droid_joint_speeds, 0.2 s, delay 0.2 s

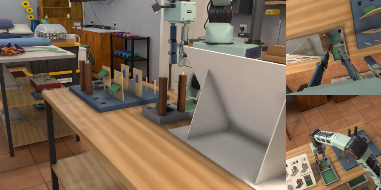R joints -24 32 -17 91 11 57 22, 548 118 1029, 1 1 -100, -31 -95 -1, 37. Torso joints 405. Base. Camera 1335 655 1183, -72 -63 -29, -66 75 1

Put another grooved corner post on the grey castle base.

[0.45, 0.07, -0.03, -0.15, 0.03, 0.09, -0.46, 0.75, 0.000, 0.000, 0.000, 0.00]
